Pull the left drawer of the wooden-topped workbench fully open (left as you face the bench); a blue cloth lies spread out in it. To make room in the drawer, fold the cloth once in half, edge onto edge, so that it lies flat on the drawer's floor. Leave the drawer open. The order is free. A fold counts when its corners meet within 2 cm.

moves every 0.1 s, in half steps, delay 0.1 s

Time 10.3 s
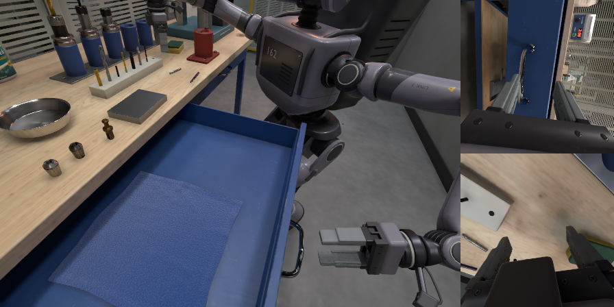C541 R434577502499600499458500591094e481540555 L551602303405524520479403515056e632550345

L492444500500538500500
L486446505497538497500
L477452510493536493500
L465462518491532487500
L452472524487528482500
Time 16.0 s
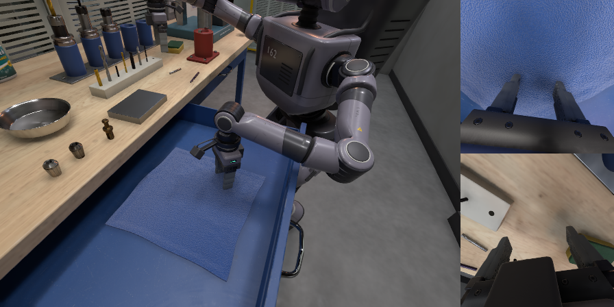C541 R434577502499600499458500591094e481540555 L507628368499600499463500593056e574584342

L542504559501506499500
L538504555501506499500
L533504546
L524504533501504499500
L513504518
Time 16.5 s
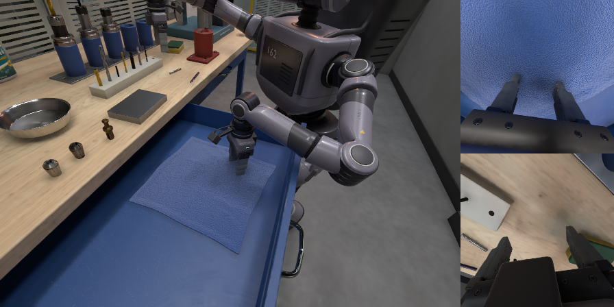C541 R434577502499600499458500591094e481540555 L516628380499600499467500595056e576586342

hold
hold
hold
L502484496500504497490
L501466483500508497490
L496462453500516500490
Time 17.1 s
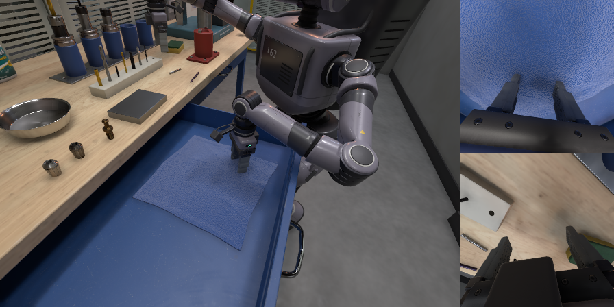C541 R434577502499600499458500591094e481540555 L517625380500600500470501595056e576584342

L496472423500526500500
L494484403500530500488
L494494398500530500500
L495498395499532501500
L493498393499532501500
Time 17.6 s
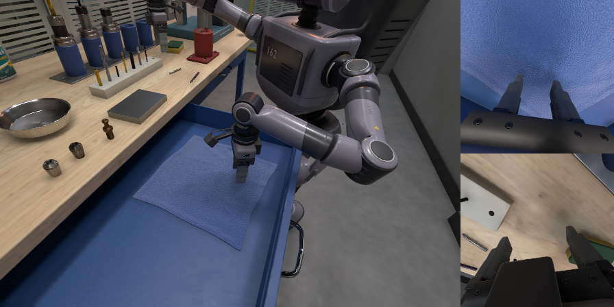C541 R434577502499600499458500591094e481540555 L516620358501600500494500600039e584579338

L493500396497532500500
L495500395497532500500
L496500394497532500500
L496502396497532500500
L494510401497530500500
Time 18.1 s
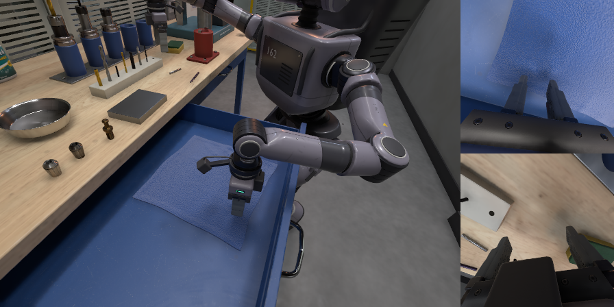C541 R434577502499600499458500591094e481540555 L514620329501600500523500597034e584576338

L494516409497528500500
L494522427499522499500
L496524450500514500500
L499516474499506501500
hold
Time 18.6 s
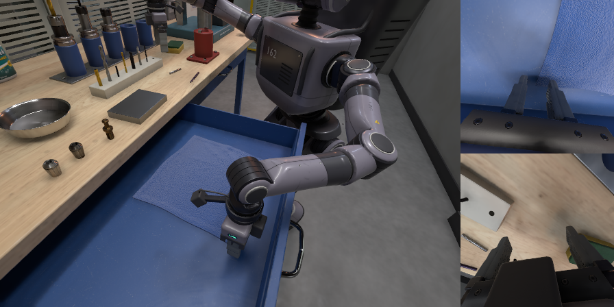C541 R434577502499600499458500591094e481540555 L513625310501600501541499591034e578575339

hold
hold
hold
hold
L500502503
L500502506
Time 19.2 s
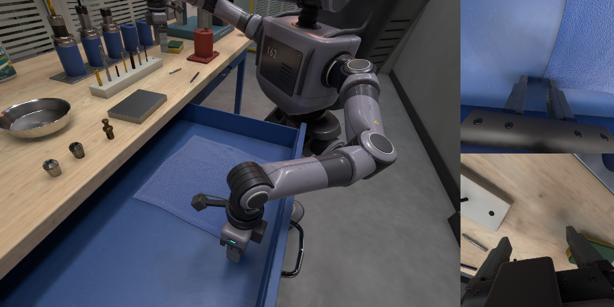C541 R434577502499600499458500591094e481540555 L513626310501600500541500591034e579575339

L499502511
L499504511500498500500
L499504511
L501502510500498500500
L501504510
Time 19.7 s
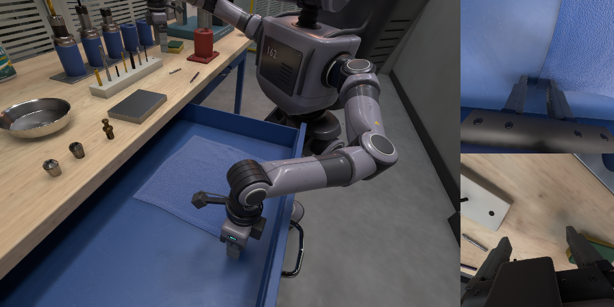C541 R434577502499600499458500591094e481540555 L513626313501600499540500591034e580576339

L500508506
L501512501
L500512500
L500512500
L500500500
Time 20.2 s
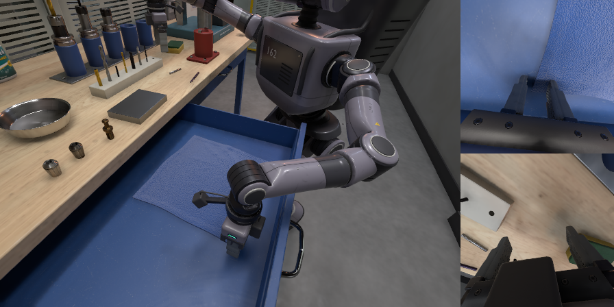C541 R434577502499600499458500591094e481540555 L513628314501600499540500592034e580577339

hold
hold
hold
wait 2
L501502501501500501466
L503504506
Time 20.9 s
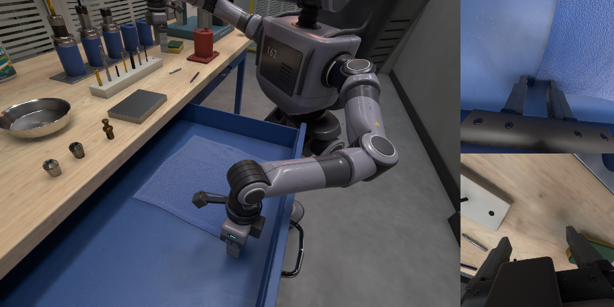C541 R434577502499600499458500591094e481540555 L513628314501600500540500592034e581577339

L502504509
L504504510
L505504509500498500500
L507504510
L504504507
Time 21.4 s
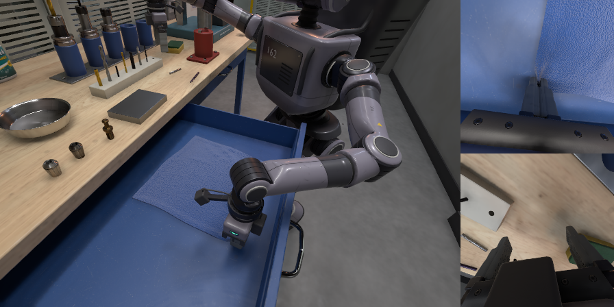C541 R434577502499600499458500591094e481540555 L514628316500600500539500592004e583577338

L503502506
L505490509
L508476515
L509458522499498499500
L514444531
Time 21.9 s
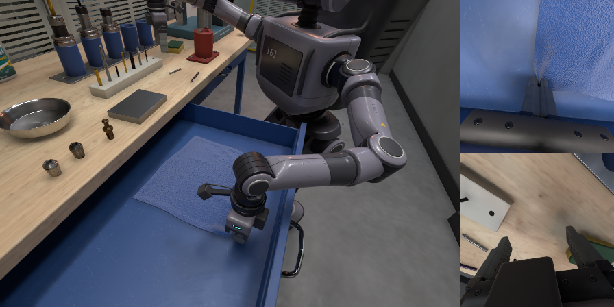C541 R434577502499600499458500591094e481540555 L516625319500600500539500592004e585576337

L518432538500498497500
L522426545502496496500
L524426554502496496500
L528430558499496496500e516464494
L530436564499496496500e519454494
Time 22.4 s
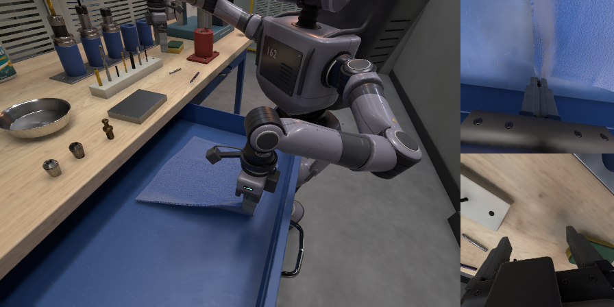C541 R434577502499600499458500591094e481540554 L521606331503600499537500593004e589569336

L532444568500494494500e519452494
Re500498500 L535460576502494493500e517458498
L539480580502494493500e516474499
L539504583500492494500
L538524581500494494500
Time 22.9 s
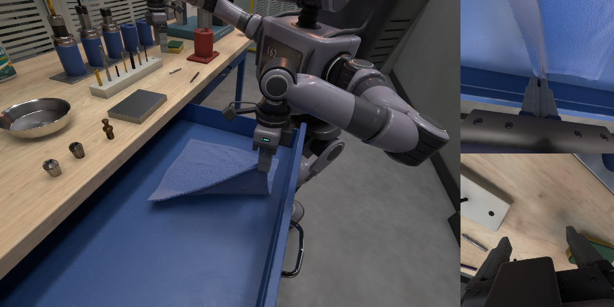C541 R434577502499600499458500591094e481539555 L531595350507600497532500595004e594561335

L537538580499494493500
L534544574500494494500
L532546568502496496500
L528542558502496496500
L522534545
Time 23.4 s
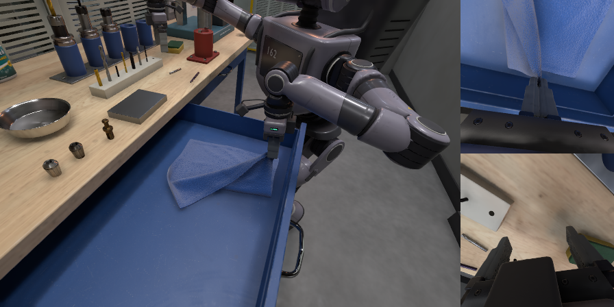C541 R434577502499600499458500591094e481539555 L540606370512599496528500596004e594564335

L515526532500498497500
L508514517
hold
L500500500
hold
